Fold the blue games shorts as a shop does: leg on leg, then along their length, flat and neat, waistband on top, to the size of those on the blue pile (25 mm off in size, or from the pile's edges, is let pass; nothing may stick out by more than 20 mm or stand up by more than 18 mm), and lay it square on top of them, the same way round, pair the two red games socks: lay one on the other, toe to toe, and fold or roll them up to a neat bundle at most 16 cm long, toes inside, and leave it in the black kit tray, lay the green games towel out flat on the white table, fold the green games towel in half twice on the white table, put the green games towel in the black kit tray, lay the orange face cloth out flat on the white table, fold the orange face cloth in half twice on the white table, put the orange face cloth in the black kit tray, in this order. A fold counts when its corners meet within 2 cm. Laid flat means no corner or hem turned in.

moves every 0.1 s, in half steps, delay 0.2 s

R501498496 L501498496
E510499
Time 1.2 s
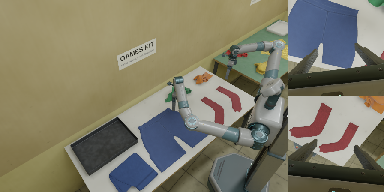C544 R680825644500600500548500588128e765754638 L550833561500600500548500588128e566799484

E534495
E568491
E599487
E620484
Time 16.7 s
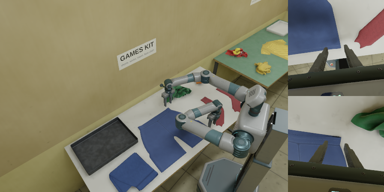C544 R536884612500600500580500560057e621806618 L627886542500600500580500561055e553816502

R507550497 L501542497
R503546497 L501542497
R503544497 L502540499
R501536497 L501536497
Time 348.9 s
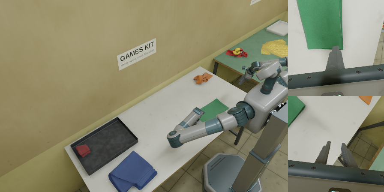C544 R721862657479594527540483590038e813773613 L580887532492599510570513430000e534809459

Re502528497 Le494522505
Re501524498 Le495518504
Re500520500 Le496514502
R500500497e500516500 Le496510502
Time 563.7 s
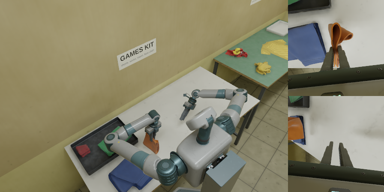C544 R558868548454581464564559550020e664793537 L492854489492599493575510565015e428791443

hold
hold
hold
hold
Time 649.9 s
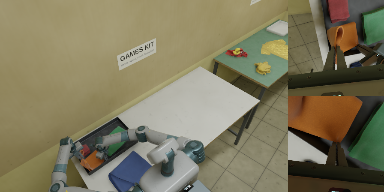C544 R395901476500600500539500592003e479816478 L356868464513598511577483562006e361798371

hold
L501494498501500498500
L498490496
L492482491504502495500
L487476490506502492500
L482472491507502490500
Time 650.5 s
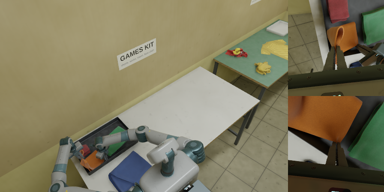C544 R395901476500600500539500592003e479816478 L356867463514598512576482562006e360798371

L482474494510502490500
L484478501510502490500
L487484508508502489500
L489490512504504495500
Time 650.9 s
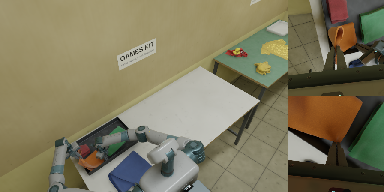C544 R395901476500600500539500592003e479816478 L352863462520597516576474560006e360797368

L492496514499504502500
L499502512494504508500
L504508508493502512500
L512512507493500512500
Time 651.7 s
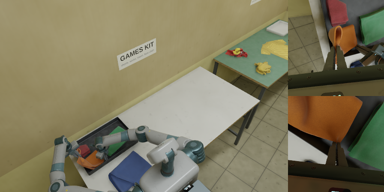C544 R395901476500600500539500592003e479817478 L351864465517598514578478559006e361797373

L515510507495500506500
L509506502
hold
hold
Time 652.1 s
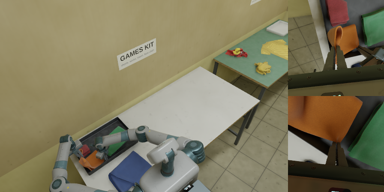C544 R395901476500600500539500592003e479817478 L354868467511599509579485559006e362797377

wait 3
R506496499
R506494499
R504490501
R503484500
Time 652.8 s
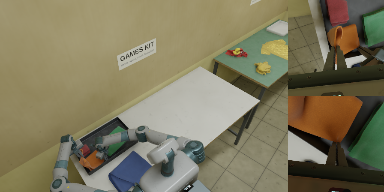C544 R395901476500600500539500592003e479817478 L354868467511599509579486559006e362797377

R504476501
R505468504
R510464510e500478513
R513462515
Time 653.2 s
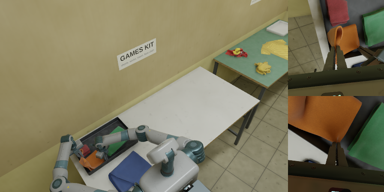C544 R395898476500600500539499592003e480815480 L354868467511599509579486559006e362797377

R519464525
R523466530
R519476522
hold
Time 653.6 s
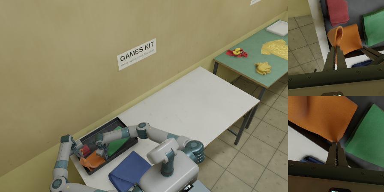C544 R397893478500600501539499592003e481812483 L354868467511599509579486559006e362797377

hold
hold
hold
hold
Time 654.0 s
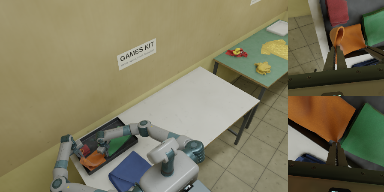C544 R399890481500600500539500592003e483811486 L354868467511599509579486559006e362797377

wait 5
R502496497500502500500
R502494491500504500500
R499492484500506500500
R497490480500508500500
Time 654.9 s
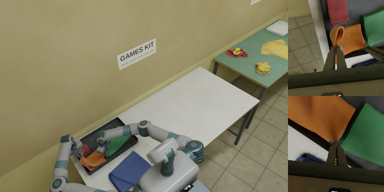C544 R399890481500600500539500592003e483811486 L354868467511599509579486559006e362797377

R497490478500508500500
R495492476500508500500
R495494476499508502500
R495496476499510502500
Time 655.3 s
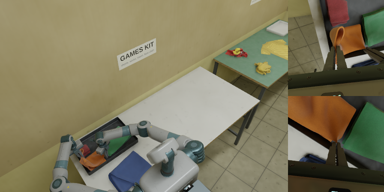C544 R398889478501600500543499590003e482811485 L354868467511599509579486559006e362797377

R495498476500510500500
R495498476500510500500
R497498478500508500500
R498498483
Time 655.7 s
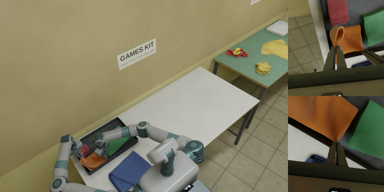C544 R396889474500600500548500588003e481811483 L354868467511599509579486559006e362797377

R500498487
R502498494500502500500
R502498497
hold
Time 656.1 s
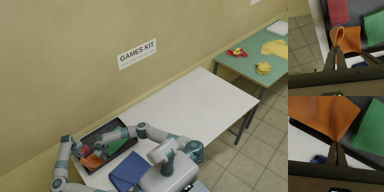C544 R395889471500600500551500586003e480811482 L354868467511599509579486559006e362797377

hold
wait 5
R503498500500500500521
hold
hold
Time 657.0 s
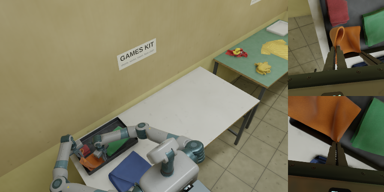C544 R395889471501600500551500586003e479811481 L354868467511599509579486559006e362797377

hold
hold
R504494501
R504492501
R506486502
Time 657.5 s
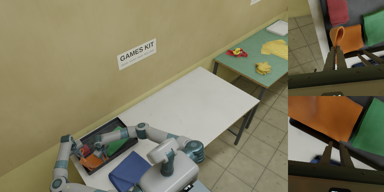C544 R395889471501600500551500586024e479811481 L354868467511599509579486559006e362797377

R509480504
R516472509
R521470519
R531470529e523484533
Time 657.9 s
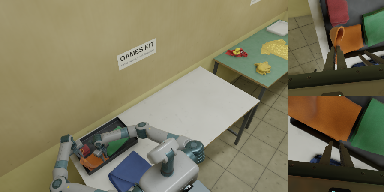C544 R396887472501600500551500586024e480811482 L354868467511599509579486559006e362797377

R538476536e529484537
R542482537
R539488535
R527492523500500500500
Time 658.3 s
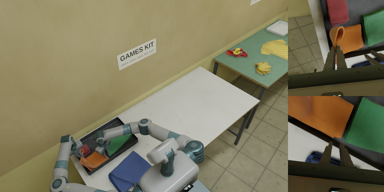C544 R401882477500600500551500586024e486808490 L354868467511599509579486559006e362797377

hold
hold
hold
hold
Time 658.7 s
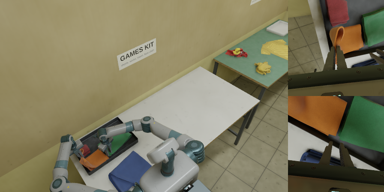C544 R404882480500600500551500586024e489808493 L354868467511599509579486559006e362797377

hold
R504498498500498500510
R504498498500496500500
R502498497500490500500
R501498496500486500500
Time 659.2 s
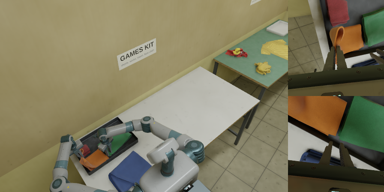C544 R404881480500600500551500586029e489807493 L354868467511599509579486559006e362797377

R502498494500480500500
R502498494500478500500
R500498493500476500500
R500498493500476500500
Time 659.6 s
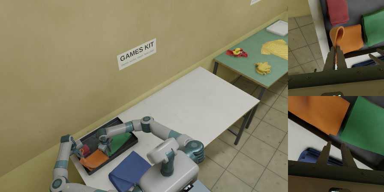C544 R404882480501600500545500589034e488807492 L354868467511599509579486559006e362797377

R500498493499474502500
R502498491499474502500
R502500491500476500500
R500500490500476500500
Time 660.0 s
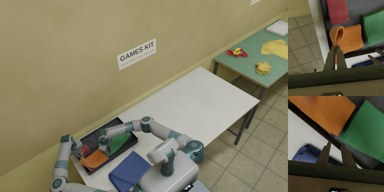C544 R404882479501600500531500595034e488807492 L354868467511599509579486559006e362797377

R499500492500476500500
R499498492502474501500
R499498492502474501500
R500498490500474500500
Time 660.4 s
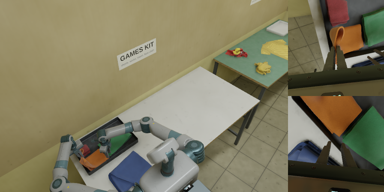C544 R404882477501600500517500599034e487807491 L354868467511599509579486559006e362797377

R500500490500476500500
R500500490500476500500
R499500492499476502500
R499500492499476502500
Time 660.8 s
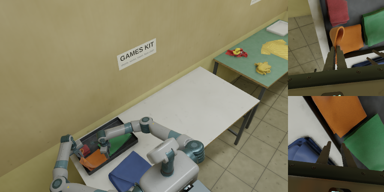C544 R403882476501600500502500600034e486807491 L354868467511599509579486559006e362797377

R500500490500476500500
R500500490500474500500e489494492
R498500489500474500500
R497500490500476500500
